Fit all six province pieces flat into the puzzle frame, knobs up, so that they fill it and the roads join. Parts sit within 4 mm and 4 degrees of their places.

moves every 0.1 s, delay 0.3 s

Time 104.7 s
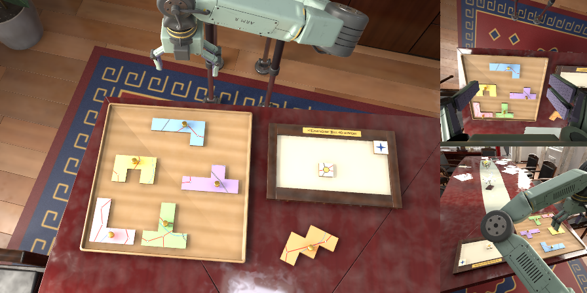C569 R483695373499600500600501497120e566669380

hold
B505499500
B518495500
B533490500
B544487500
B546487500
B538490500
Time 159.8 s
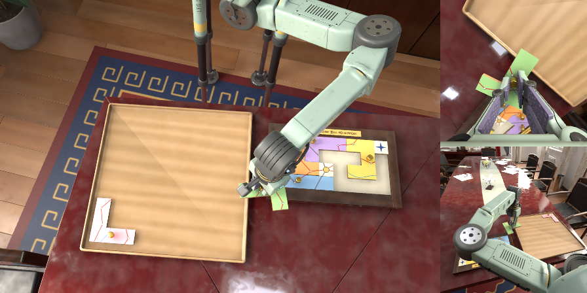C569 R532736311500600500436500577013e590679379

R539500513501465499500
R539500512500465500500
R539500512500465500500
R541500513501464500500
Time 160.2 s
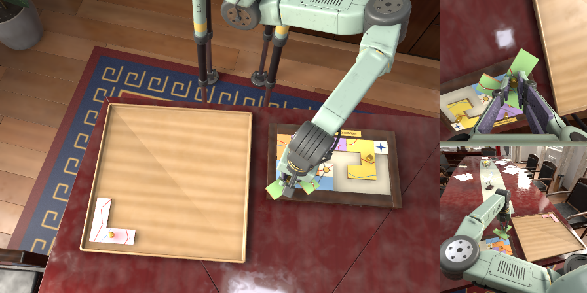C569 R549736317501600500406500534013e597677392

R544502513500466499500
R547505512500470499500
R546510512500479500500
R541515512500488500500
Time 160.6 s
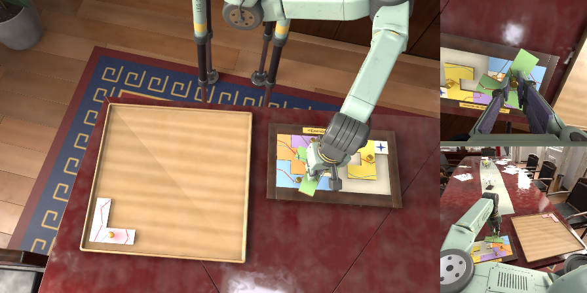C569 R567737322500600501402500482013e600674405

R529520509
R516522505
R507519503
R501513501
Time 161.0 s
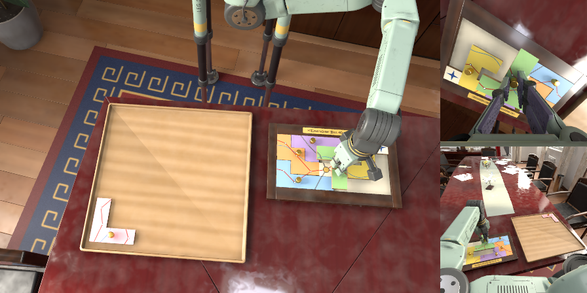C569 R585742327500600500410500456013e603675415

R499506500
hold
hold
hold
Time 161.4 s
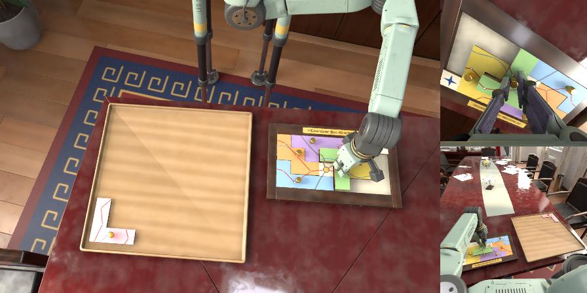C569 R588749328500600500410501456013e605678417

R500500500500499500500
hold
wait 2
R501501500
R501502500
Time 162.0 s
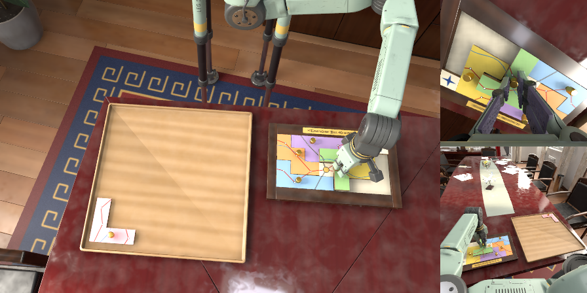C569 R588749328500600500410501456013e605679417

R501504500
R500504500
R500503500
R500502500
hold
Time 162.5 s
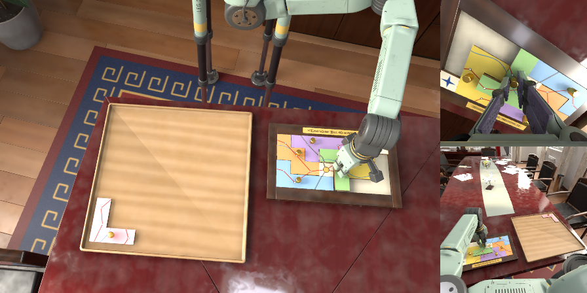C569 R588750328500600500410501456013e605679417

hold
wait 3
R501502500
R501503500
R500503500
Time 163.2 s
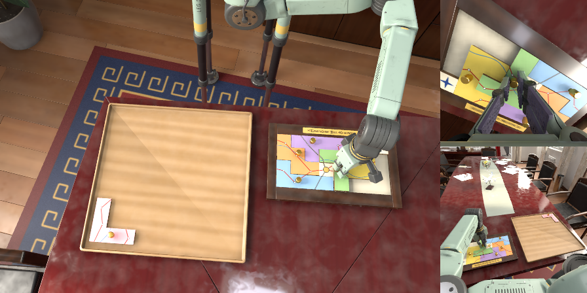C569 R588751328500600500410501456013e605680417

R499502500500501500500
hold
R499500500
hold
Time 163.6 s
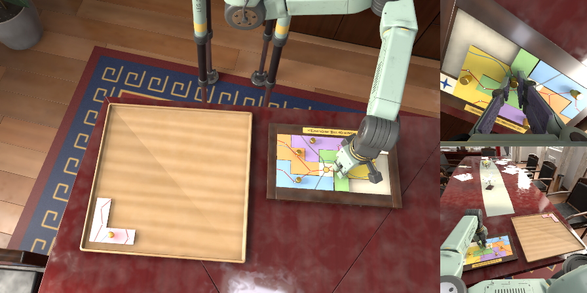C569 R588752328500600500410501456013e605680417

hold
hold
R500500500500500500514
R500500500500500500510
hold
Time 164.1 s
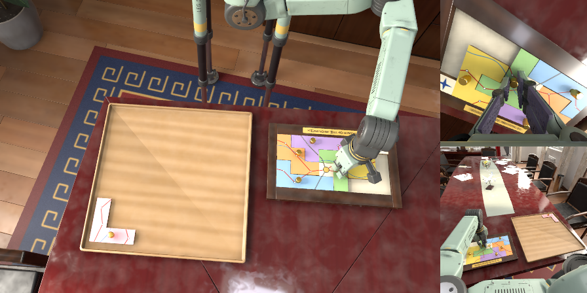C569 R588752328500600500410500457013e605680416

hold
R500499500
R500492500
R497482499
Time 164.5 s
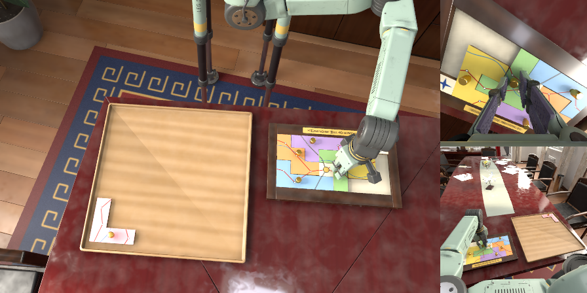C569 R588752328500600500410500457024e605680416

R488472497
R476466494500500500506e494487490
R463472490e493490482
R453482487e495502474
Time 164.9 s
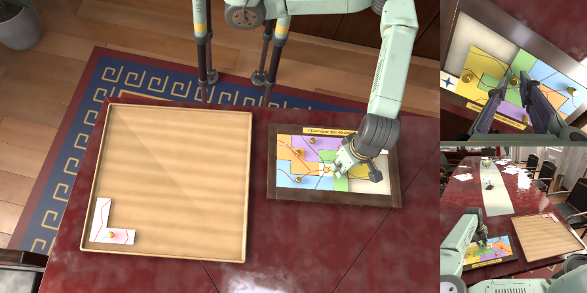C569 R587749328500600500410500457024e605678417

R448492486e494505469
R447497486e490500467
R448498485
R448499485
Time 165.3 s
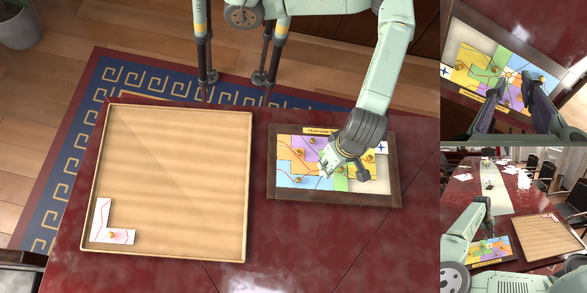C569 R573737324501600500410501457030e602675410

R448499485
R449499485
R448500484e479507461
R447501484e478515459
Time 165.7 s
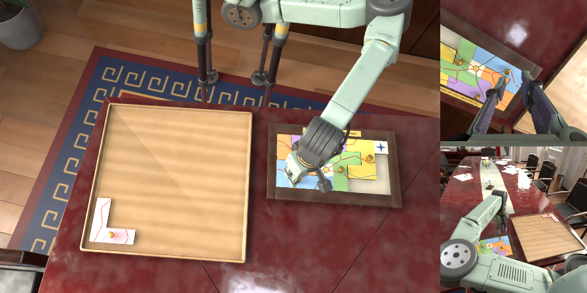C569 R550736318501600500410501456030e597674395

R446501484e474511460
R447500484e469501464
R448500485e467499467
R448501485e464500468
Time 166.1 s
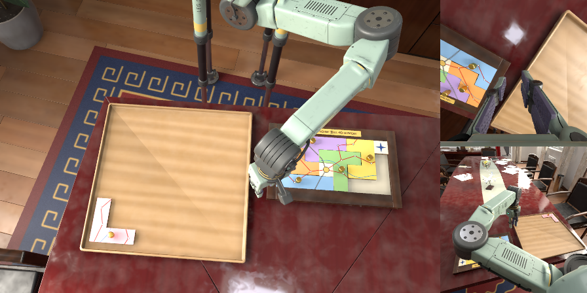C569 R528736311501600501410501457030e588676378

R447502485e462502469
R447503485
R448502486
R448501486
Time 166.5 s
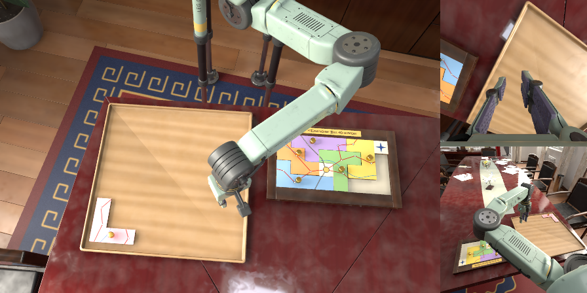C569 R505736304501600501410501456030e573676363

R448499485
R447499484
R447500484
R448500485
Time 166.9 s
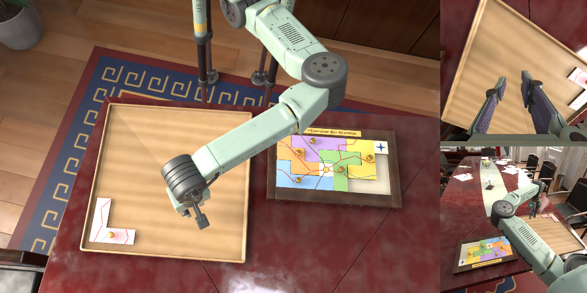C569 R483737298501600501410501456030e555677352

R447500485
R446502485
R447507485
R451511485499499500500
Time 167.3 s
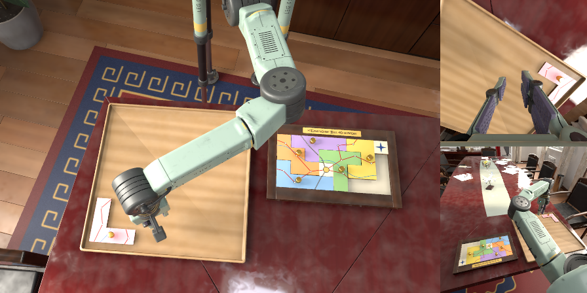C569 R460737292501600501410501456030e533679344

R462516487
R473519491
R486518494
R495513497
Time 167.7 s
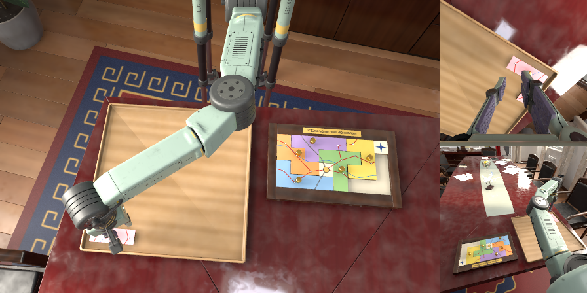C569 R438739285501600501410501456030e506684343

R500507498
hold
R500500500
hold
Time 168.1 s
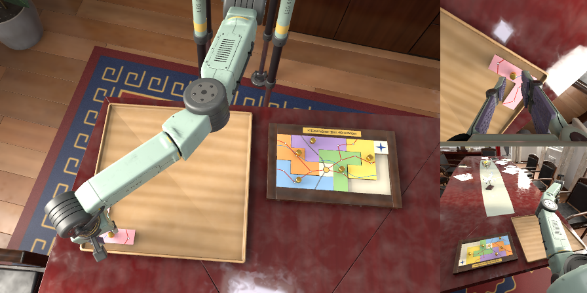C569 R430746283501600501410501456030e495689344

R500500500
hold
R500501500
R501505500
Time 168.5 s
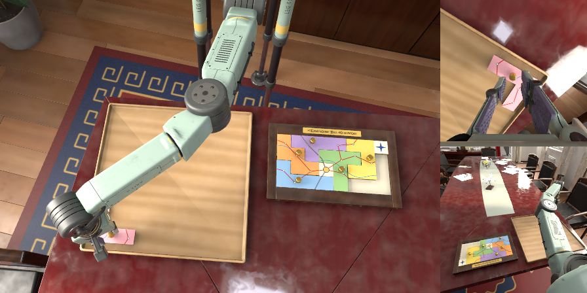C569 R430747283501600500410501456030e496690344

R502510500
R502514500
R501515500
R500512500
R500508500
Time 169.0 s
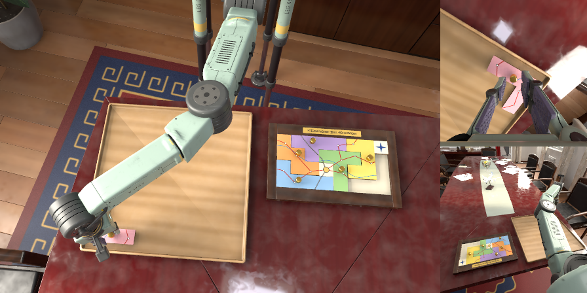C569 R430750283501600501410501456030e497691344

hold
R501501500
hold
R500500500500500500478
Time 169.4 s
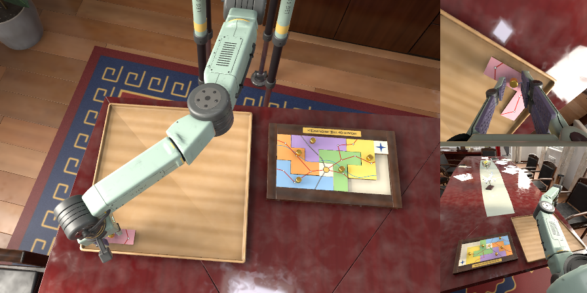C569 R430754283501600501410501456030e497693343

hold
hold
hold
hold
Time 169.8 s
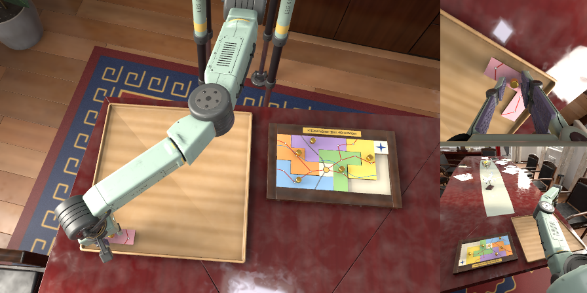C569 R431754283501600501410501456028e498693343

hold
hold
hold
R500497500
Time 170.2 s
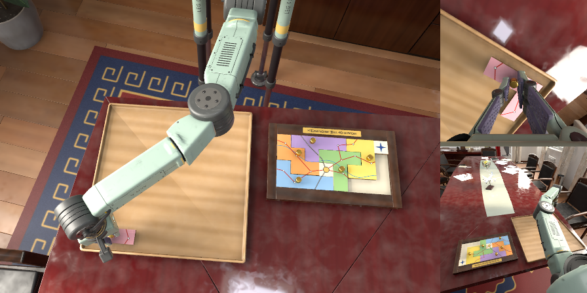C569 R430754283501600501410501456014e498693343

R500492500
R500484500
R500476500
R502474501
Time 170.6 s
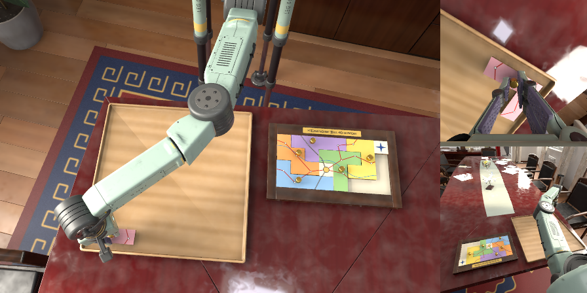C569 R431754283501600501410501456014e498693343

R504480502
R505488502
hold
hold
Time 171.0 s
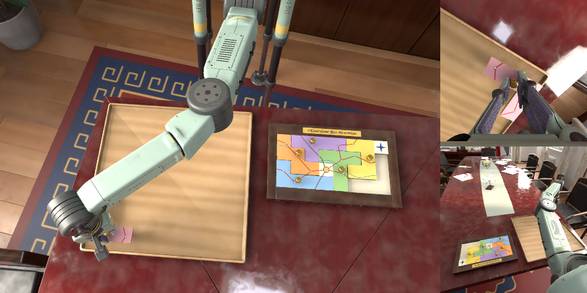C569 R431744283501600500410501456014e497689344

hold
R505494501
R513488502
R528486505500498501500
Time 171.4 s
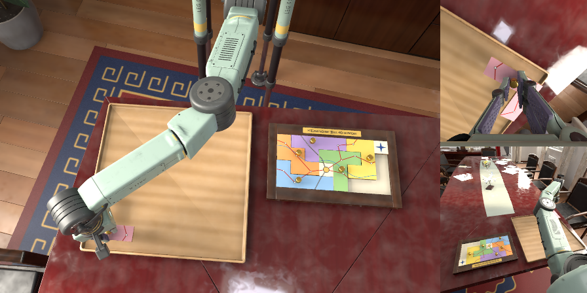C569 R432742283501600501410501456014e499687344

R542490508501495501500
R551493510501491500500
R553496512501489500500
R554497513501487500500
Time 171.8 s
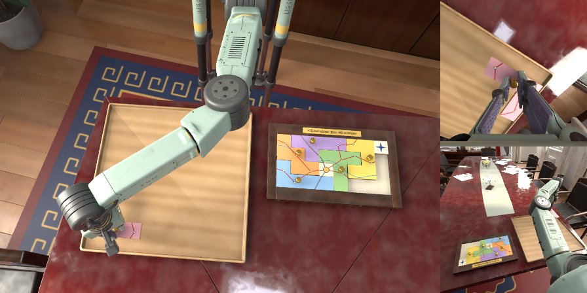C569 R440738285500600500411500454014e507684343

R555497513501485500500
R554497513501484500500
R554499513501484499500
R554500512501484500500
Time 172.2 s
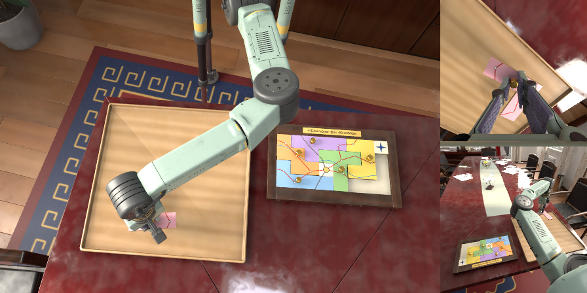C569 R463736290500600500420499440014e532679344

R555499512501484500500
R557499513501484500500
R556499513501484500500e542499526
R555500513501484500500e542512524
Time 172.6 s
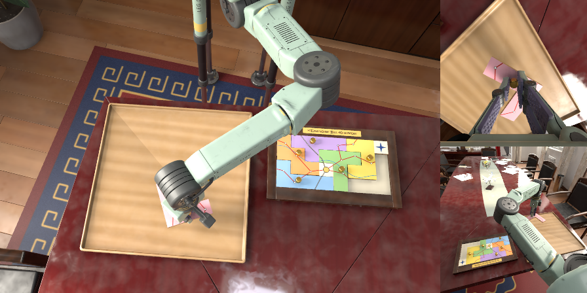C569 R485736295500600500437500423014e553675352

R553500512501484500500e539513525
R554501512501484500500
R553501512501484499500
R554501513501484499500
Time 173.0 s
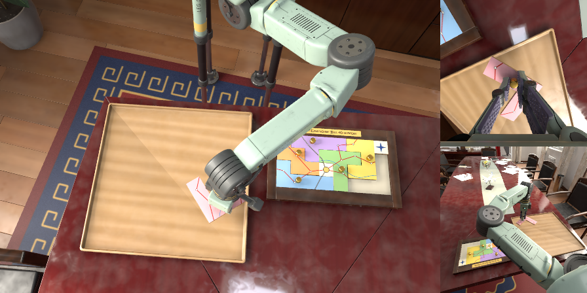C569 R509736301499600500456500410014e572675363

R554501513501485500500
R555500513500484500500
R552499512500485500500
R553499512500484499500
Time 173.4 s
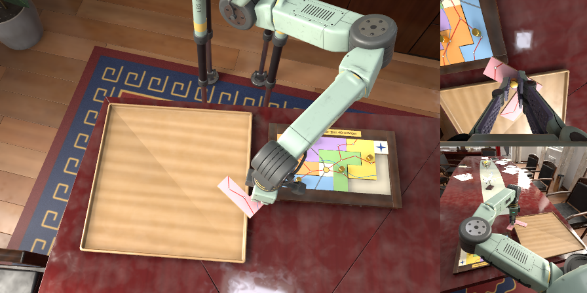C569 R532736306500600501479501402014e586675376

R554500513501484500500e517502532
R553500512501485500500e515505529
R554500512500485500500
R553500512500484499500
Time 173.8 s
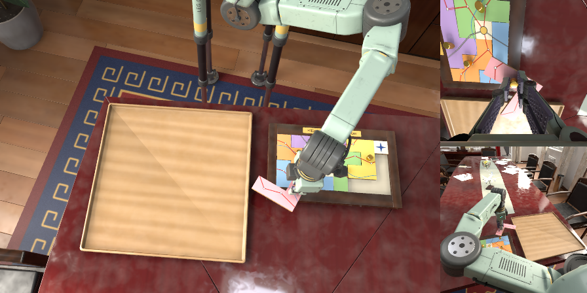C569 R555736312499600500502500400014e595675391

R553500512500484499500
R553500512500486500500
R553501512500487500500
R553503512500489499500
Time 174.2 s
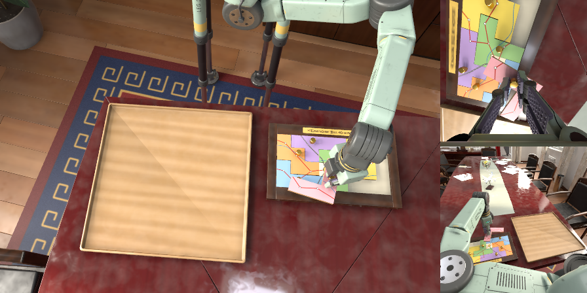C569 R578736317499600500525501403014e601676403

R552505511500492499500
R548511511500495500500
R542517510
R528521506500499499500
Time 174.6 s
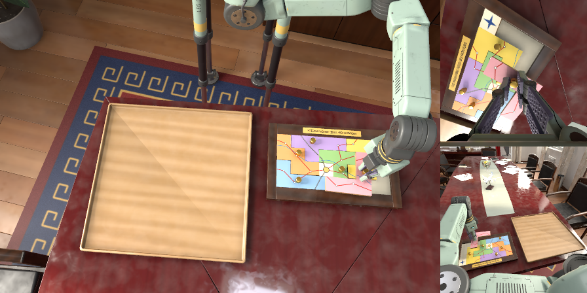C569 R601737322499600500542501409014e604677412

R515522503
R506518501
R502512501
R500506501
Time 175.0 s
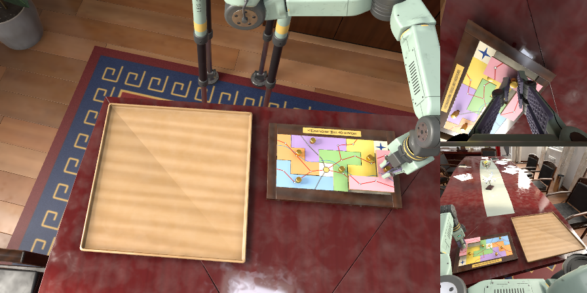C569 R616745326499600501546501411014e606682415

hold
hold
hold
hold
